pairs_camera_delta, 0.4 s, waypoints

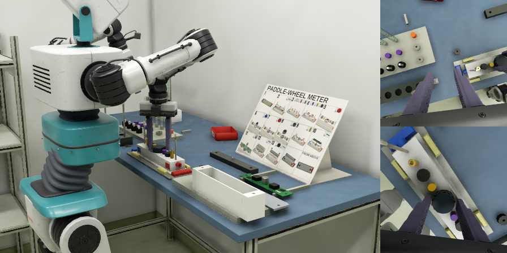R -113 73 1707, 0 97 24, 98 4 -20, 54. L -219 -149 1851, 31 88 36, 40 22 -89, 44. Base. Camera 550, -1 -97 -24

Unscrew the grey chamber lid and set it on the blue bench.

R: position x=-1 y=+0 z=+1 rotation rx=+0.0 ry=+2.7 rz=+0.6 grip=-12 | L: position x=+1 y=+1 z=+0 rotation rx=-0.2 ry=-0.3 rz=+0.5 | base forward=-1 left=+0 turn_left=+0.0
